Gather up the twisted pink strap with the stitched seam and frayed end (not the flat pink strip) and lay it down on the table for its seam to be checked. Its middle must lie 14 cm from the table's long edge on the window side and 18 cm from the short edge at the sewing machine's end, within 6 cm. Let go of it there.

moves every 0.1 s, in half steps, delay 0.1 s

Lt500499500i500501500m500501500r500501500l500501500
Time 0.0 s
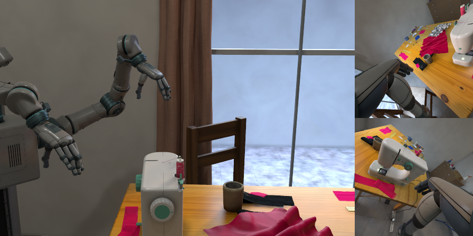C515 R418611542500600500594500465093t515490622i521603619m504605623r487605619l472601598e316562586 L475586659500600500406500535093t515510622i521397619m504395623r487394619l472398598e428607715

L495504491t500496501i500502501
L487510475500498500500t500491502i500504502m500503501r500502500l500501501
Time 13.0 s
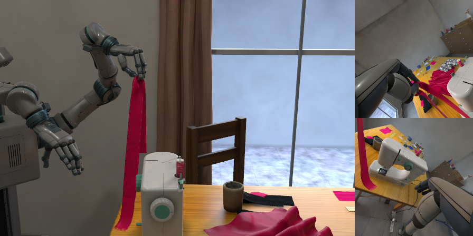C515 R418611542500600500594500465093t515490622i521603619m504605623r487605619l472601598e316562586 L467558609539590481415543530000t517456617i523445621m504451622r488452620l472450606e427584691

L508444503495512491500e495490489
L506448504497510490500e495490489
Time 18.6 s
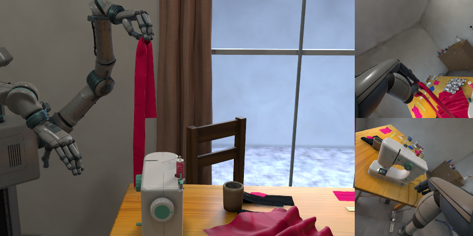C515 R418611542500600500594500465093t515490622i521603619m504605623r487605619l472601598e316562586 L473526610550580466434560544000t517456617i523445621m504451622r488452620l472450606e422576683

hold
hold
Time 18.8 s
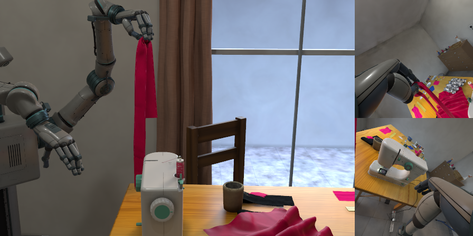C515 R418611542500600500594500465093t515490622i521603619m504605623r487605619l472601598e316562586 L473526610550580466434560544000t517456617i523445621m504451622r488452620l472450606e422576683

hold
hold
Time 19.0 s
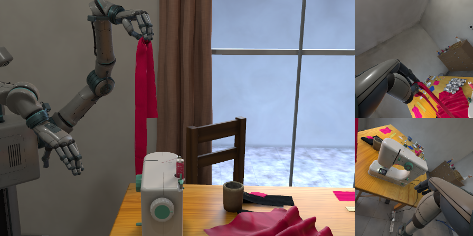C515 R418611542500600500594500465093t515490622i521603619m504605623r487605619l472601598e316562586 L473526610550580466434560544000t517456617i523445621m504451622r488452620l472450606e422576683

hold
hold
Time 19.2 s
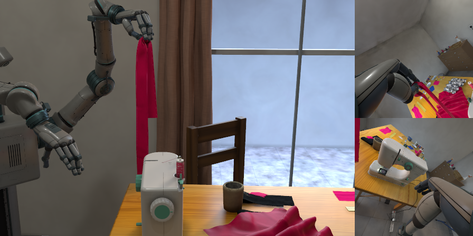C515 R418611542500600500594500465093t515490622i521603619m504605623r487605619l472601598e316562586 L473526610550580466434560544000t517456617i523445621m504451622r488452620l472450606e422576683

hold
hold
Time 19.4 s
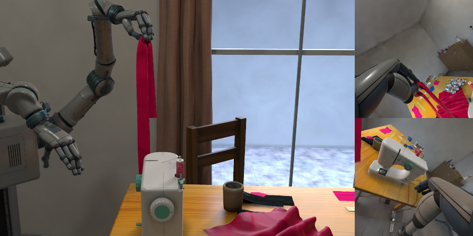C515 R418611542500600500594500465093t515490622i521603619m504605623r487605619l472601598e316562586 L473526610550580466434560544000t517456617i523445621m504451622r488452620l472450606e422576683

hold
hold
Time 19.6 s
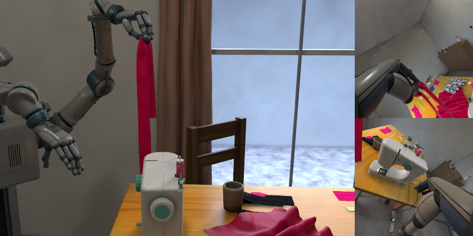C515 R418611542500600500594500465093t515490622i521603619m504605623r487605619l472601598e316562586 L473526610550580466434560544000t517456617i523445621m504451622r488452620l472450606e422576683

hold
hold
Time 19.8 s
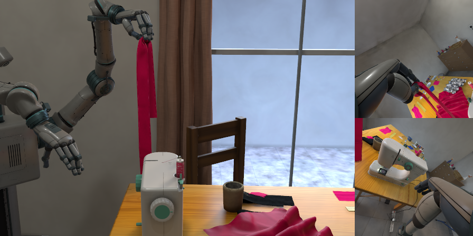C515 R418611542500600500594500465093t515490622i521603619m504605623r487605619l472601598e316562586 L473526610550580466434560544000t517456617i523445621m504451622r488452620l472450606e422576683

hold
hold
